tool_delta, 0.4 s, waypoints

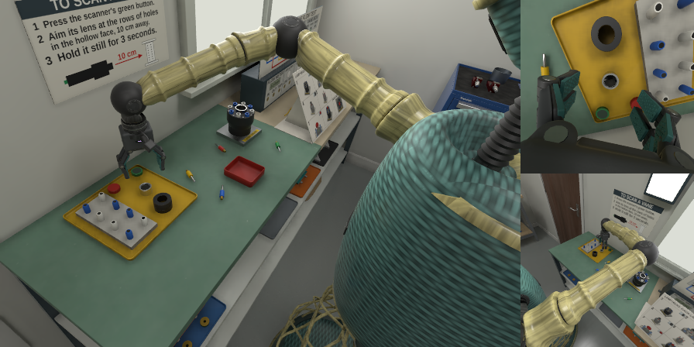R -292 634 702, 0 100 0, -89 0 -46, 90. Camera 743, 7 66 75, 99 -10 0

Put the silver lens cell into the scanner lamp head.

R503505536500500500466
